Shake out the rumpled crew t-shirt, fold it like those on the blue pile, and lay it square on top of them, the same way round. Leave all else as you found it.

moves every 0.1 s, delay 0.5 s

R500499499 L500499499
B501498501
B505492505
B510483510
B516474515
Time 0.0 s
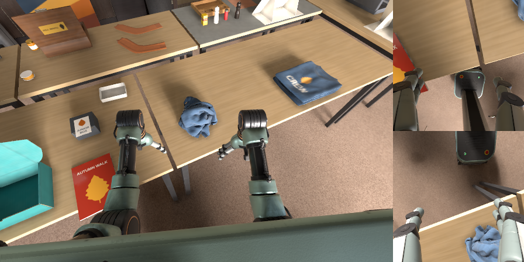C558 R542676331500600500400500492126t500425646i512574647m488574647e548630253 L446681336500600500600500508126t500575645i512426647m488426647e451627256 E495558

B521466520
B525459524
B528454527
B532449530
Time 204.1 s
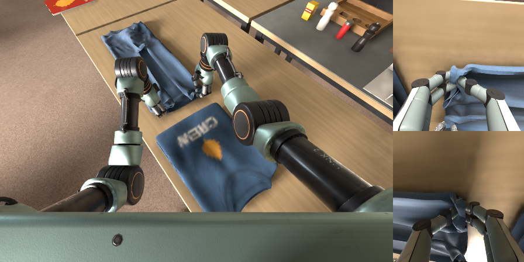C561 R502651383480598504556515419000t500492643i512509644m488508645e534588304 L462652359516598512441500581000t500506641i512489644m488490644e451619277 E500560

hold
Li500516493
L499504500t500483490m500517492
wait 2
R500497498499500500500 L499498499502500499500
R501491498498500501500 L500492498504499499500
R501486498 L500487497505499498500
R502483497499500500500t500516492i500488495m500487495 L502484496505500498500t500487493i500512495m500513494
R502483496499500500500t500510495i500493497m500492497 L502483495505500498500t500493497i500507498m500508497
R502483497498500501500t500507497i500495498m500494498 L502483496505499498500t500496499i500505499m500506498
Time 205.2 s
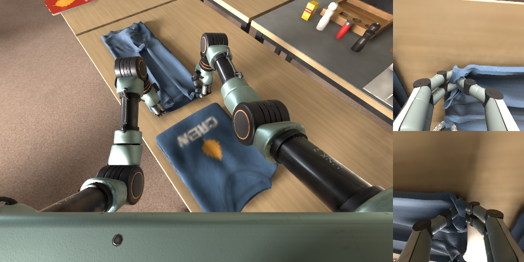C561 R502651383480598504556515419000t500492643i512509644m488508645e534588304 L462652360516598512441500581000t500505642i512491644m488492645e451619277 E500560

R503483496 L502483496506499497500t500495498i500506498
R504481495499500502500 L503482495506499496500m500507497
R504481493 L504481493506499495500t500494497
R505480493499500502500 L504481493506499495500
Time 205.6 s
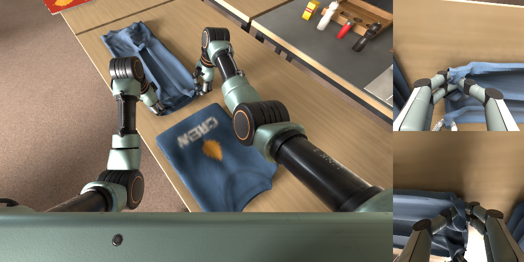C561 R502647382480598502556513418000t500492643i512509645m488508645e534588303 L462647358518597518440496580000t500505642i512492644m488492645e452621274 E500560

R505480492499500502500 L504480492506499495500
R506480492499500502500 L505480492507499495500
R506480492499500502500 L505481492507499495500
R506480492500500503500 L505480492506500494500
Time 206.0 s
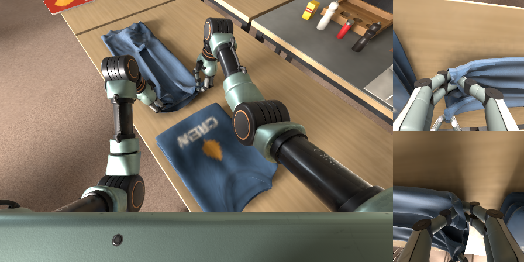C561 R503640380478598500556513418000t500491644i512509645m488509645e535589303 L463640357522594526439492579000t500506643i512491645m488492646e452622271 E500560

R506480491504501506500 L505480491504501493500
R507481490508503509500 L505481491502502492500
R508481489509504510500t500509496i500493498m500492497 L506481490502503492500i500507498
R508481489510504511500t500512494i500491497m500490496 L506480490502503492500
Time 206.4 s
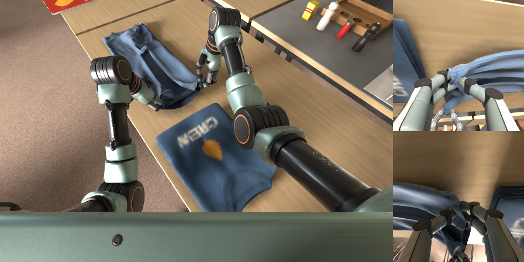C561 R505631378475597499556514418000t500491644i512509645m488509645e535591301 L465632354528589535437489577000t500506643i512491645m488492646e452624267 E500560

R508481488510504511500t500511495i500492497m500491497 L506481489502503491500
R509481488510504511500t500510495i500494497m500492497 L507480489502503491500t500493497
R508481488510504511500t500509496i500495498m500493498 L507481489502503491500
R508483488509504511500 L507482490502502492500
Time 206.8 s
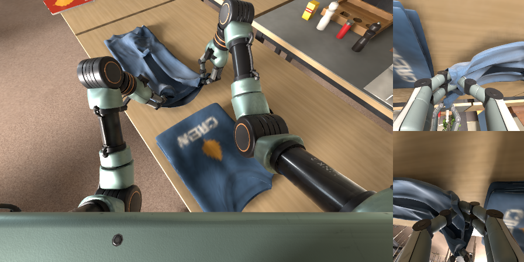C561 R508623375467594506552523418000t500491644i512509645m488509645e536597298 L467624351537584540437491577000t500506643i512491645m488492646e449625266 E500560

R505489492506502507500t500510495i500493497m500492497 L505489493501501494500m500508497
R502495496t500509496i500494498m500493497 L502495496i500507497
L500499499
hold
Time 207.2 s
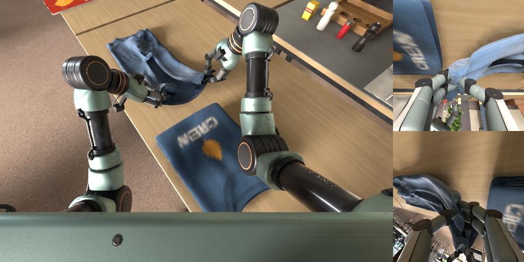C561 R510616371455587520543540419000t500491644i512508645m488508645e539607290 L470617348547578541439495579000t500506643i512492646m488492646e443625266 E500560

Rt500510496
hold
hold
hold
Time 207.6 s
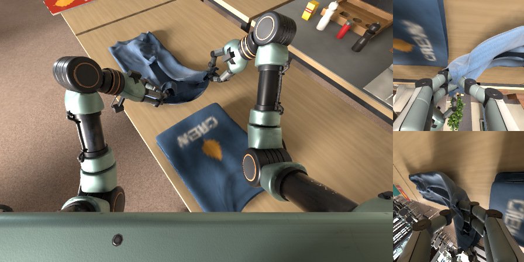C561 R512610368446578531534554423000t500491644i512508645m488508645e542612286 L472611345556572541440500580000t500506643i512492646m488492646e439626265 E500560

hold
hold
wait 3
B502501500
B507505500
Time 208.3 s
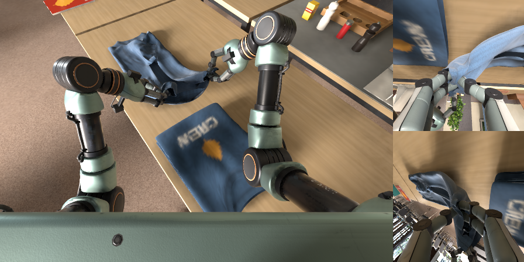C561 R512610368446579531534554423000t500491644i512508645m488508645e543612286 L472611345556572541441500580000t500506643i512492646m488492646e439626265 E500560

B515511500
R499500501 B523517500
B531523500
B538528500
B544532500
B550536500
B553538500
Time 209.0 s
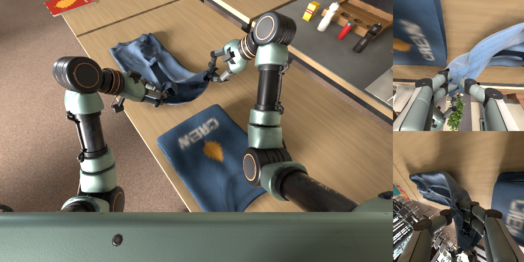C561 R512610369446578531534554423000t500491644i512508645m488508645e542612287 L472611345555572542441499580000t500506643i512492646m488492646e438626266 E500560

B554539500
B556541500
B555540500
B553538500
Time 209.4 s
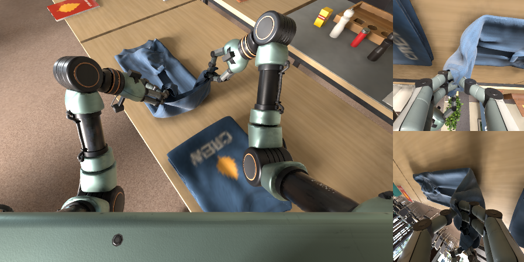C561 R512610369446578531534554423000t500491644i512508645m488508645e542612287 L472611345556572541441500580000t500506643i512492646m488492646e438626266 E500560

B551537500
B547534500
B541530500
B536525500
